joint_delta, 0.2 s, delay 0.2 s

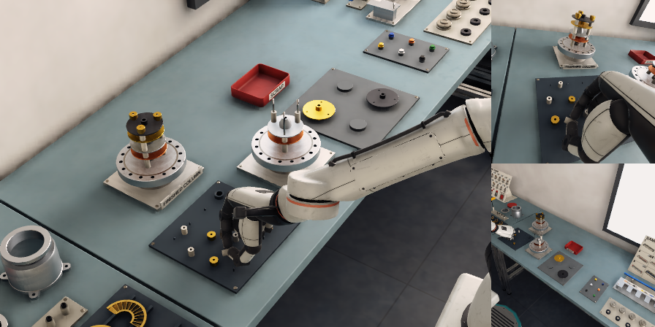R joints -28 -7 126 -59 42 97, 569 181 13, 24 29 -93, 77 -64 0, 0, tips 25 52 154, 26 79 157, 9 63 91, -14 59 81, -31 59 74. Torso joints 335. Base. Camera 3 968 1079, 41 -63 -66, -86 -51 -5

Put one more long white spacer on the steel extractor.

R495497461531554408501t500502499i500497499m500500504r500500504l501499503 B500500500
